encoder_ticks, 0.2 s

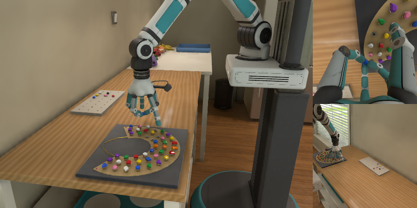R joints -40 39 98 -1 43 7, 490 358 64, 1 -1 -100, 84 54 0, 11, tips 0 -13 132, 89 -29 145, 8 11 133, -8 11 132, -89 -29 145. Torso joints 672. Base. Camera 260 1251 444, 18 -92 -34, -98 -19 -1
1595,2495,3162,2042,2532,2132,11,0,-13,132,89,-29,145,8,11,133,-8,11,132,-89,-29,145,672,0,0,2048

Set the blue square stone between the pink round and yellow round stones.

1525,2498,3168,2049,2522,2130,0,0,-6,126,89,-29,145,3,4,127,-3,5,127,-89,-29,145,672,0,0,2048
